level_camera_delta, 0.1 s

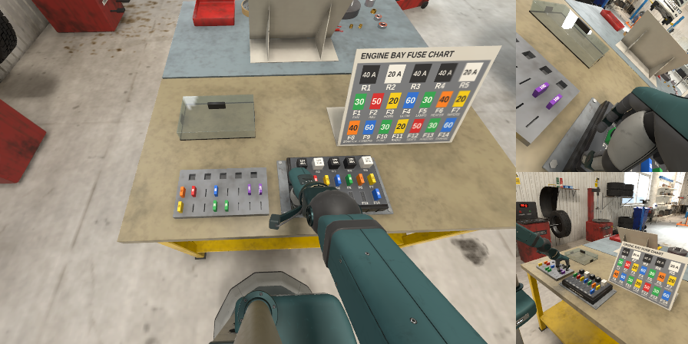R 95 510 202, 0 100 0, -4 0 100, 19, tips 15 23 124, 16 71 125, 6 43 74. Base. Head 88 62. Camera 613, 0 88 47, 100 0 0

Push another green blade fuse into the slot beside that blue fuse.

R500500500500500500501t500500500i500500500m500500499 B442500500
